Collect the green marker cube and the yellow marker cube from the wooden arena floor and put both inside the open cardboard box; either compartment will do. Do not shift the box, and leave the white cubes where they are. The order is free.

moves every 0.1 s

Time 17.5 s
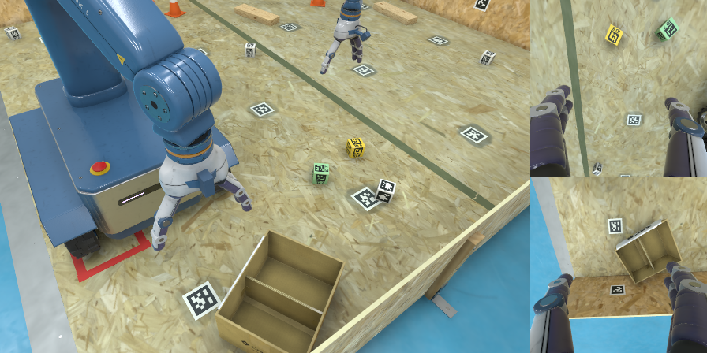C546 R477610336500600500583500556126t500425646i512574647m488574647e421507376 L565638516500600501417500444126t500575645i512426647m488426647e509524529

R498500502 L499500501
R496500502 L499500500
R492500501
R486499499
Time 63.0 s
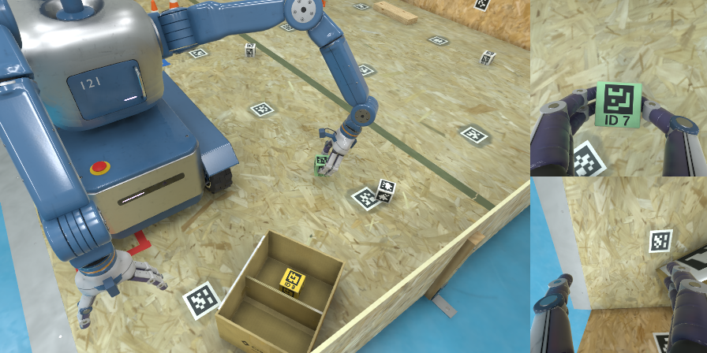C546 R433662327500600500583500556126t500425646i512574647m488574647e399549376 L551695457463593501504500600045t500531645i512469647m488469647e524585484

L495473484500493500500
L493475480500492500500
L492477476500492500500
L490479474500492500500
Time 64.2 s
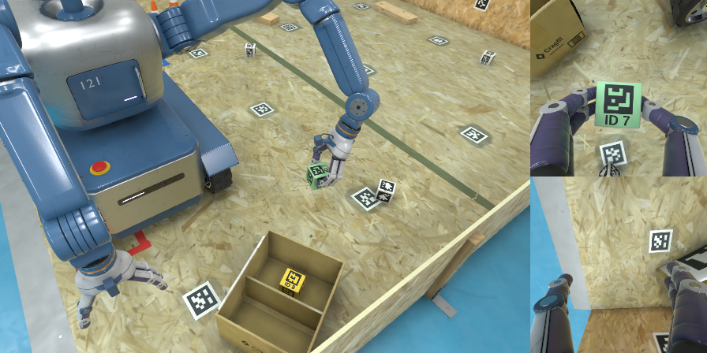C546 R433662327500600500583500556126t500425646i512574647m488574647e399549376 L540673422465593488467500594045t500531645i512469647m488469647e518567475

L488493472499491500500
L488493471499491500500
L488494471499492501500
L488496471499492501500
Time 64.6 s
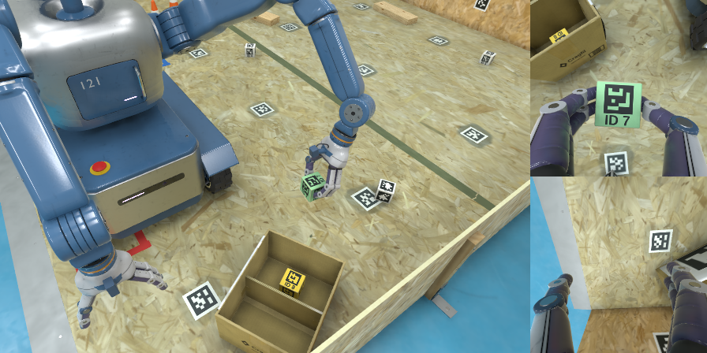C546 R433662327500600500583500556126t500425646i512574647m488574647e399549376 L535670408467593484455500589045t500531645i512469647m488469647e515563466

L488497470499491500500
L488498470499491499500
L488499471499492500500
L488500471499492500500
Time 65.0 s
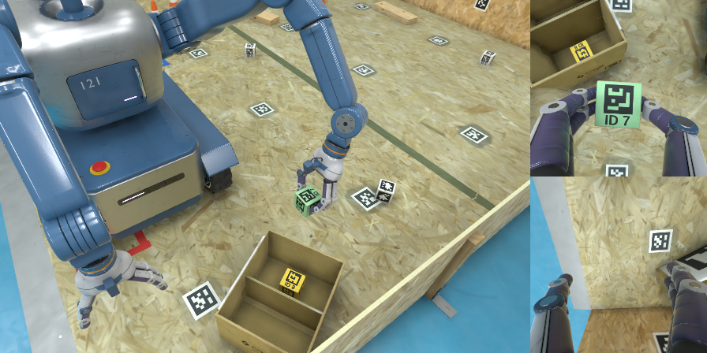C546 R433662327500600500583500556126t500425646i512574647m488574647e399549376 L530669395469593480444500583045t500531645i512469647m488469647e510561455

L488500471499492500500
L487500470499492500500
L486501470498493500500
L486500470498493500500
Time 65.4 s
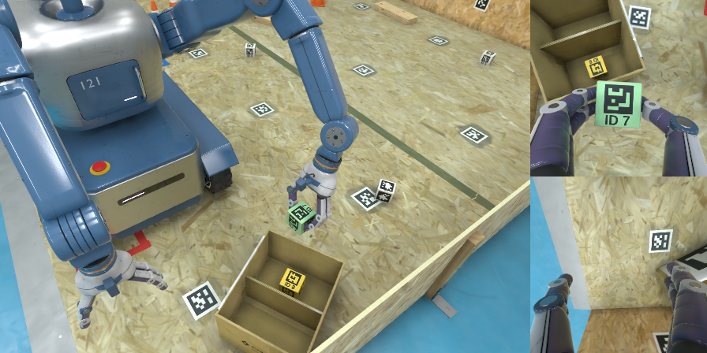C546 R433662327500600500583500556126t500425646i512574647m488574647e399549376 L524669381472593476435500576045t500531645i512469647m488469647e504560444

L486499471499492499500
L487499471499492499500
L488500471499492500500
L488500471499492500500
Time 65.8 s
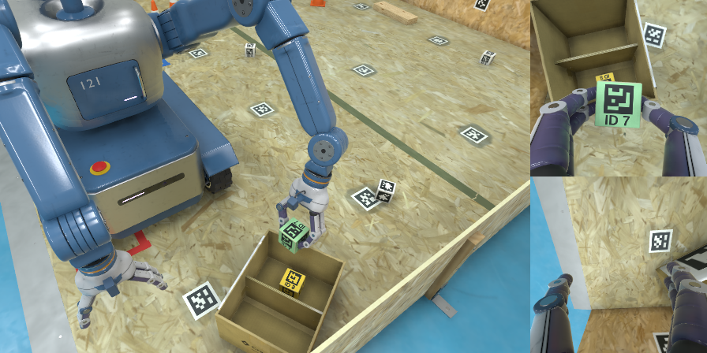C546 R433662327500600500583500556126t500425646i512574647m488574647e399549376 L519669368476593473426501567045t500531645i512469647m488469647e497560434

L487500472499493500500
L487500472498493500500
L487500471498494500500
L487499470499494500500
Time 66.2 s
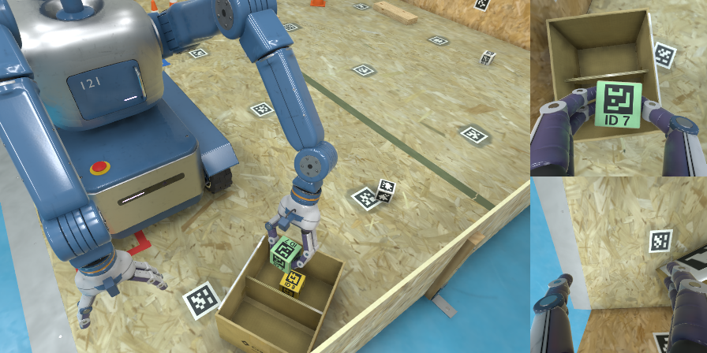C546 R433662327500600500583500556126t500425646i512574647m488574647e399549376 L513669355479593469420502560045t500531645i512469647m488469647e490563426

L487499469499494500500
L487500469499495499500
L487501469499495499500
L487501471499495500500
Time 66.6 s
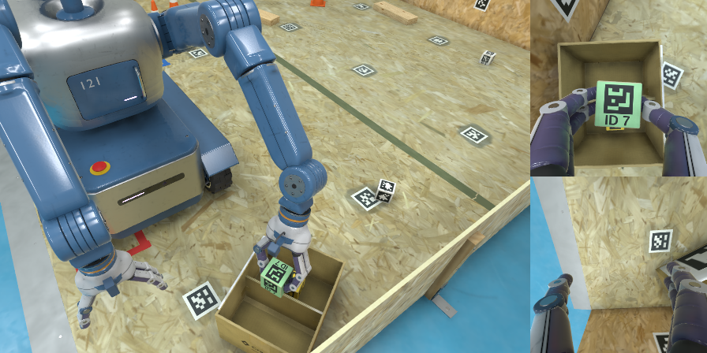C546 R433662327500600500583500556126t500425646i512574647m488574647e399549376 L508669341483593468415503553045t500531645i512469647m488469647e483568418

L488502473499495500500
L490502476499495499500
L491501480499496499500
L492501485499497500500
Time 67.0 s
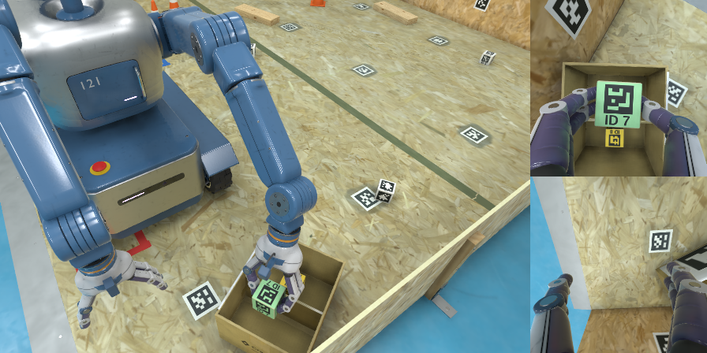C546 R433662327500600500583500556126t500425646i512574647m488574647e399549376 L504670331486593466412503547045t500531645i512469647m488469647e478574413

L494501490499498500500
L497501495
hold
hold
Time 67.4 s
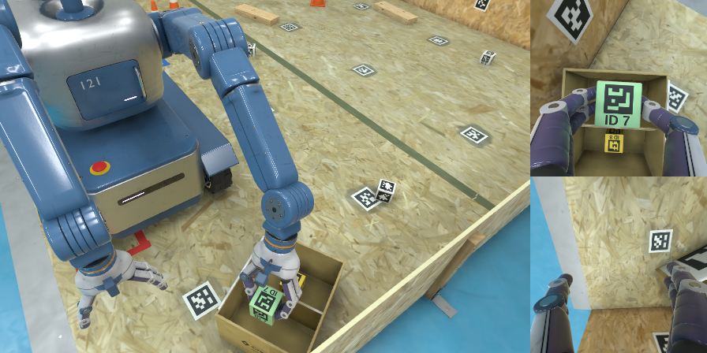C546 R433662327500600500583500556126t500425646i512574647m488574647e399549376 L503670328486593466411504546045t500531645i512469647m488469647e477576412

hold
hold
hold
L500500502
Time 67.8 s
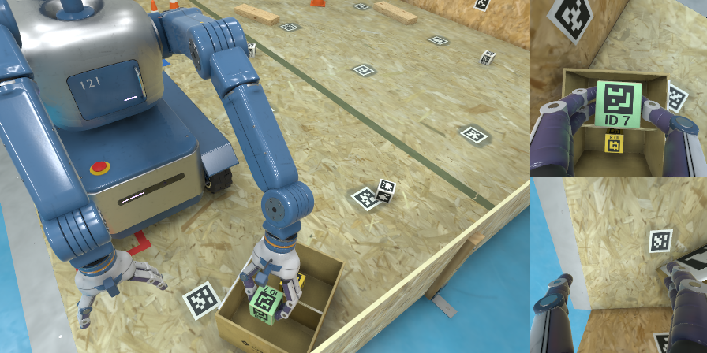C546 R433662327500600500583500556126t500425646i512574647m488574647e399549376 L503670328486593466411504546045t500531645i512469647m488469647e477576412

hold
hold
hold
L499503501
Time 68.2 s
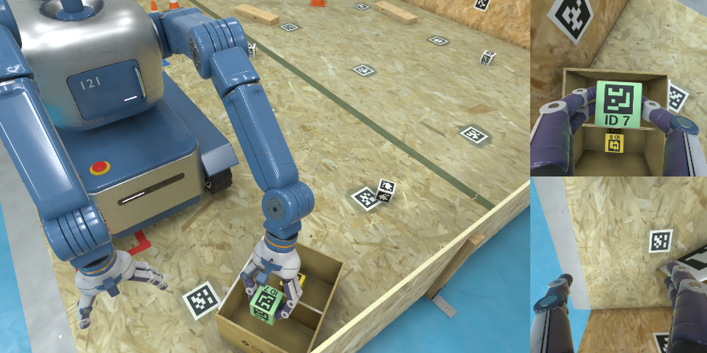C546 R433662327500600500583500556126t500425646i512574647m488574647e399549376 L503670329486593466411504546045t500531645i512469647m488469647e478576412

L498508501
L498512501
L498515501
L499520501
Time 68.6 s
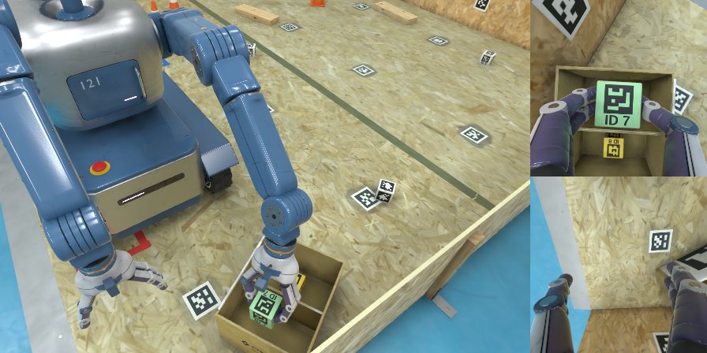C546 R433662327500600500583500556126t500425646i512574647m488574647e399549376 L503676328486593466411504546045t500531645i512469647m488469647e478579411

L499524501
L500525500
L499524500
L499526500
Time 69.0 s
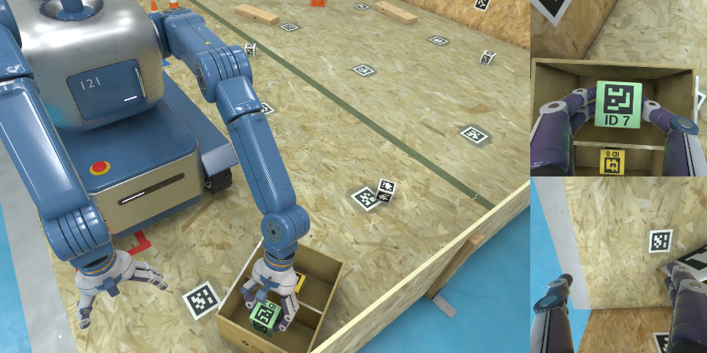C546 R433662327500600500583500556126t500425646i512574647m488574647e399549376 L503687328486593466411503546045t500531645i512469647m488469647e479588410

L499526500
L499526500
L499524500
L498521500
